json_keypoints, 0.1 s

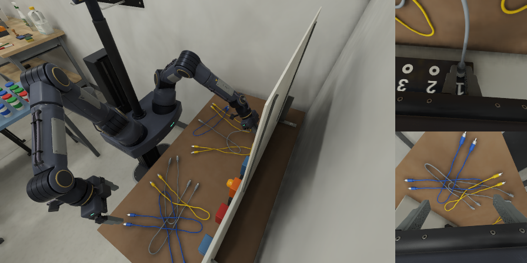R 380 -458 1059, 17 24 -96, -83 56 0, 110. L 661 219 886, 64 -1 -76, 2 100 0, 13. Base. Camera 753 -469 1652, -39 53 -76, 85 53 -6
{"right": {"points": [359.4, -487.4, 1173.4, 433.4, -495.1, 1059.0, 325.9, -421.9, 1058.5]}, "left": {"points": [583.7, 220.4, 977.4, 661.4, 235.3, 885.7, 660.7, 202.7, 885.7]}, "base": [0.0, 0.0, 0.000]}

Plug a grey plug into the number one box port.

{"right": {"points": [359.5, -487.6, 1173.2, 433.4, -495.2, 1058.8, 326.0, -422.1, 1058.3]}, "left": {"points": [581.5, 220.1, 978.7, 658.9, 228.5, 886.8, 658.4, 208.4, 886.8]}, "base": [0.2, 0.1, 0.000]}
